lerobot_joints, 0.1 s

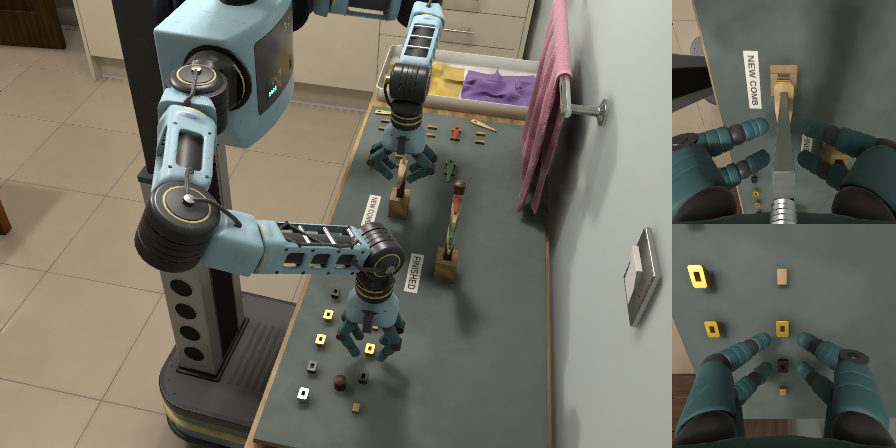R joints 84 76 -109 113 78 -68 36, 396 -343 61, 0 0 -100, 100 6 0, 26, tips 19 -21 131, 19 21 131, -19 21 131, -19 -21 131. L joints 82 27 -93 115 -100 86 91, 365 32 138, 0 0 -100, 100 6 0, 26, tips 19 21 109, 19 -21 109, -19 -21 109, -19 21 109. Torso joints 712. Base. Camera 527 -1064 976, -20 73 -66, 96 27 2
{"right_j1.pos": 84.1, "right_j2.pos": 76.4, "right_j3.pos": -109.0, "right_j4.pos": 113.1, "right_j5.pos": 78.1, "right_j6.pos": -68.0, "right_j7.pos": 36.0, "right_grip.pos": 24, "right_thumb_x.pos": 18.6, "right_thumb_y.pos": -21.3, "right_thumb_z.pos": 130.9, "right_index_x.pos": 18.6, "right_index_y.pos": 21.2, "right_index_z.pos": 131.0, "right_middle_x.pos": -18.6, "right_middle_y.pos": 21.4, "right_middle_z.pos": 130.8, "right_ring_x.pos": -18.6, "right_ring_y.pos": -21.2, "right_ring_z.pos": 130.8, "left_j1.pos": 81.9, "left_j2.pos": 27.2, "left_j3.pos": -93.4, "left_j4.pos": 114.7, "left_j5.pos": -99.8, "left_j6.pos": 86.3, "left_j7.pos": 91.4, "left_grip.pos": 23, "left_thumb_x.pos": 18.5, "left_thumb_y.pos": 21.2, "left_thumb_z.pos": 108.9, "left_index_x.pos": 18.6, "left_index_y.pos": -21.1, "left_index_z.pos": 109.0, "left_middle_x.pos": -18.6, "left_middle_y.pos": -21.3, "left_middle_z.pos": 109.1, "left_ring_x.pos": -18.6, "left_ring_y.pos": 21.3, "left_ring_z.pos": 109.4, "t1.pos": 712.2, "forward.pos": 0.0, "left.pos": 0.0, "turn_left.pos": 0.0}

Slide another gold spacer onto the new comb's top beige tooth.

{"right_j1.pos": 83.2, "right_j2.pos": 75.7, "right_j3.pos": -109.3, "right_j4.pos": 112.2, "right_j5.pos": 77.6, "right_j6.pos": -66.8, "right_j7.pos": 36.1, "right_grip.pos": 24, "right_thumb_x.pos": 18.6, "right_thumb_y.pos": -21.2, "right_thumb_z.pos": 130.9, "right_index_x.pos": 18.6, "right_index_y.pos": 22.1, "right_index_z.pos": 131.2, "right_middle_x.pos": -18.6, "right_middle_y.pos": 21.5, "right_middle_z.pos": 130.8, "right_ring_x.pos": -18.6, "right_ring_y.pos": -21.3, "right_ring_z.pos": 130.8, "left_j1.pos": 81.9, "left_j2.pos": 27.2, "left_j3.pos": -93.4, "left_j4.pos": 114.7, "left_j5.pos": -99.8, "left_j6.pos": 86.3, "left_j7.pos": 91.3, "left_grip.pos": 24, "left_thumb_x.pos": 18.5, "left_thumb_y.pos": 21.4, "left_thumb_z.pos": 109.0, "left_index_x.pos": 18.6, "left_index_y.pos": -20.9, "left_index_z.pos": 108.9, "left_middle_x.pos": -18.6, "left_middle_y.pos": -21.1, "left_middle_z.pos": 109.0, "left_ring_x.pos": -18.6, "left_ring_y.pos": 21.0, "left_ring_z.pos": 109.3, "t1.pos": 712.2, "forward.pos": -0.2, "left.pos": -0.1, "turn_left.pos": 0.0}
